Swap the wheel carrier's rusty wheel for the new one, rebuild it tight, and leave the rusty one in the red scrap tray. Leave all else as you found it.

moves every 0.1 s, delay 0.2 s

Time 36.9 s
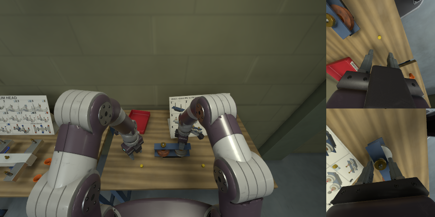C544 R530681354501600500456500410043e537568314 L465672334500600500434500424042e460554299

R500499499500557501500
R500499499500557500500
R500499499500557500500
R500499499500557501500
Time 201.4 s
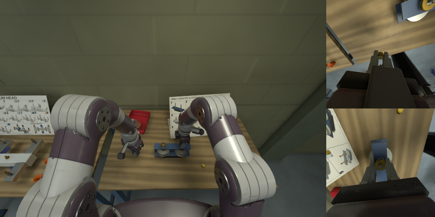C544 R530681355501600500486500401029e537569313 L465671334500600500587500451016e460555296

R500499499501557501500
R500499499501557501500
R500499500500557501500
R500499500500557501500
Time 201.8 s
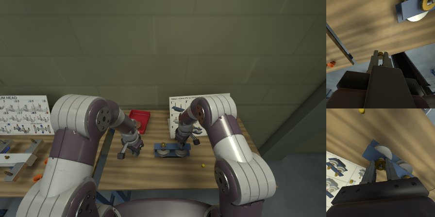C544 R530681354500600500417500444029e537568313 L465671334500600500587500451016e460555296

R500499500500558500500
R500499500500558501500
R500499500501557501500
R500499500500556501500
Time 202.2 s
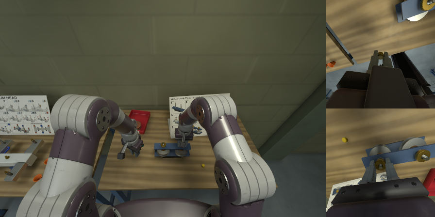C544 R530681355500600499403500524029e537569313 L465671334500600500587500451016e460555296

R500499499500557501500
R500499499501557500500
R500499499501557500500
R500499499500557501500
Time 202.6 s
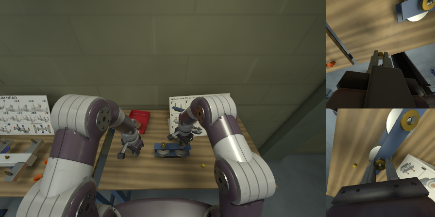C544 R530681355500600499452501588029e537569313 L465671334500600500587500451016e460555296

R500499499500557501500
R500499499501557500500
R500499499500557500500
R500499499500557500500
